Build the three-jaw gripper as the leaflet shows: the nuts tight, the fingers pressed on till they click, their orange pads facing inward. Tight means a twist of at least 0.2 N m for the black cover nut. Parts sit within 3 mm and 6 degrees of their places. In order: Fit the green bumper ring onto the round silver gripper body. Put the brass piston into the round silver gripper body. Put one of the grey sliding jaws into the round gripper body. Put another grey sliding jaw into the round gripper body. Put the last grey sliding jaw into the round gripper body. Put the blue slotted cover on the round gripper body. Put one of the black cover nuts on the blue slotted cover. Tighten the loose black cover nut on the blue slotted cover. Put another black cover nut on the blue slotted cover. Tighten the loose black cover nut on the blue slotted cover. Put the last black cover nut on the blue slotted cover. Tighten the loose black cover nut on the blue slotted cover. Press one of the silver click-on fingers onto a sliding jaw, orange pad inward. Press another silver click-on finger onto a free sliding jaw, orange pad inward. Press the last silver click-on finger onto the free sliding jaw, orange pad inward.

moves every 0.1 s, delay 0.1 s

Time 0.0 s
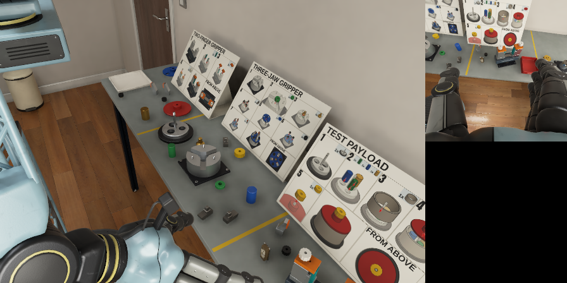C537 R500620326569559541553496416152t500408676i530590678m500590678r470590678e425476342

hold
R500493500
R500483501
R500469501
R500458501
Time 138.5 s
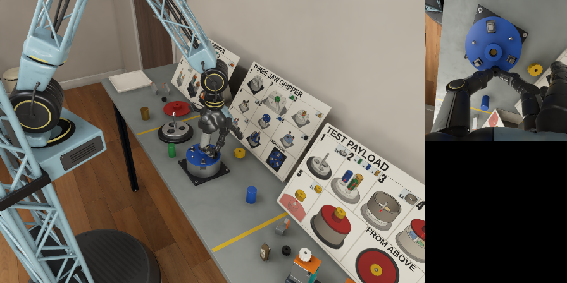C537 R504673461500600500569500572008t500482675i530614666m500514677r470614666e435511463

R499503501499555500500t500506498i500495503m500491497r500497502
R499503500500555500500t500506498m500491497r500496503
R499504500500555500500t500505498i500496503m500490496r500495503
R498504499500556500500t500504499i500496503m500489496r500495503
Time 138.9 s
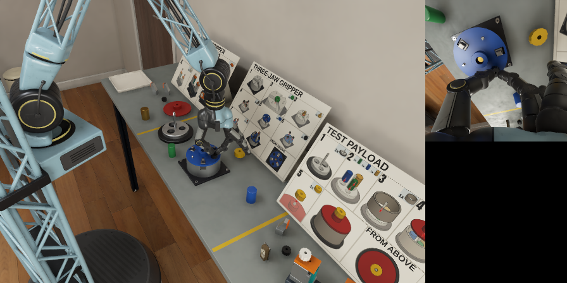C537 R504672461500600500600500504003t500486673i530608669m500513677r470610668e433512473

R498504499500556501500t500505499i500495503m500488495r500495503
R498504499500555501500t500506498m500486494r500495503
R497504499499555500500i500497502m500485494r500495503
R497504501499555500500t500507497i500496502m500485493r500495502
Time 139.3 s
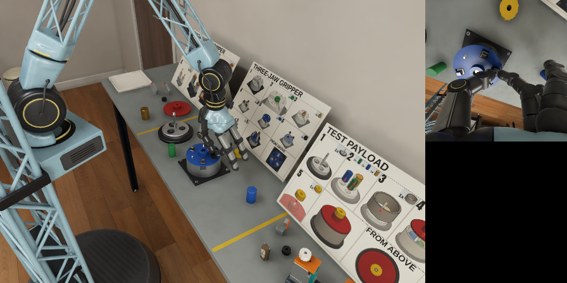C537 R504672461500600500573500432002t500487674i530603672m500513676r470604672e433514482

R498504501499554500500
R498504501500552500500t500506498i500497502m500486494r500496502
R499504501500546500500i500496502m500484493r500496502
R499504501500537500500
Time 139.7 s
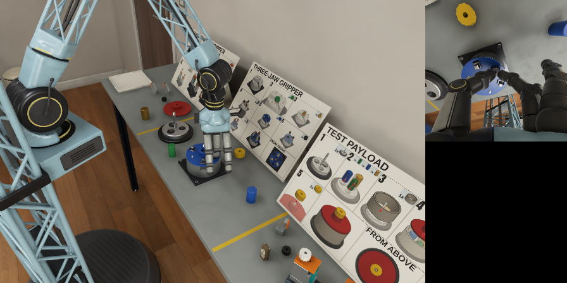C537 R503672461500600500516499401003t500487674i530600674m500513676r470599674e432518493

R500504501500522500500t500507497i500499500
R500504501i500499500m500484493
Ri500498500
hold
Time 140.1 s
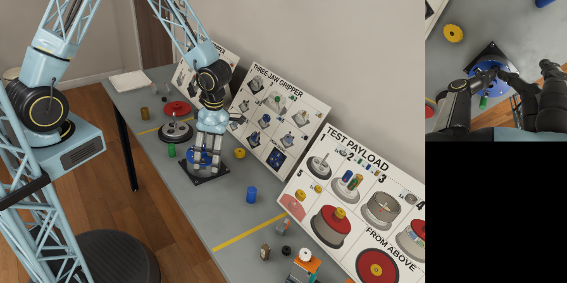C537 R503672461500600500473500404002t500487673i530597675m500513676r470596676e432520498

Rm500485494
Rt500501499i500509496m500492497r500508496
Rt500491501i500517491m500504500r500517491
Rt500486503i500522487m500512502r500526483
Rt500485503i500516489m500514502r500521485
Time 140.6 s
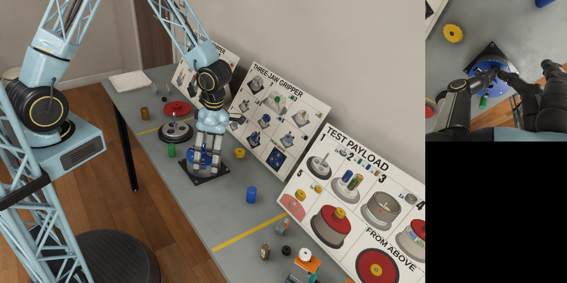C537 R503672461500600500473500404002t500487673i530603672m500513676r470603672e432520498

Rt500484504i500514489m500511502
Rt500488502i500509493m500504501
R500500500500501500500t500497500
Rt500501500m500499500r500501499
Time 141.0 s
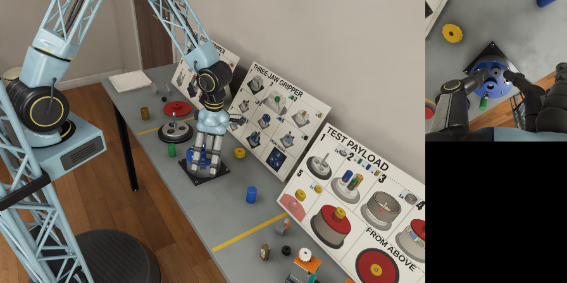C537 R503673461500600500473500404031t500471676i530623658m500526678r470624658e432521499

Rt500503500
hold
hold
hold
R500503500
